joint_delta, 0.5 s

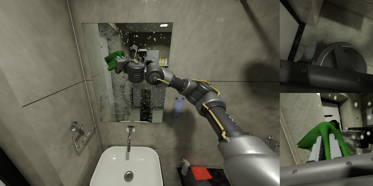R joints 104 35 -75 101 -17 -60 -86, 714 -169 1660, 96 10 27, 10 -99 0, 16. L joints -11 31 -64 89 24 -31 -148, 247 196 719, 50 -18 -85, -34 -94 0, 44. Torso joints 938. Base. Head -24 22. Camera 131 -36 1673, 85 -38 -37, -41 -91 0

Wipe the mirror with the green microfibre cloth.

R588453503356561585431493 L502499501499497498501500 B500500500
